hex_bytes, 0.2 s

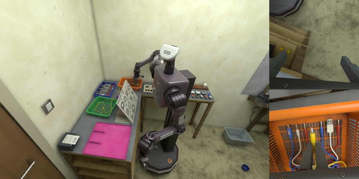R 23 954 1433, -6 100 6, -19 5 -98, 6. L 66 977 426, 0 100 0, 19 0 -98, 110. Base. Camera 1818, 0 59 81, 100 0 0

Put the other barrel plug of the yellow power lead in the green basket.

7B27E56028D7718889FFA800800800800800800000800800800
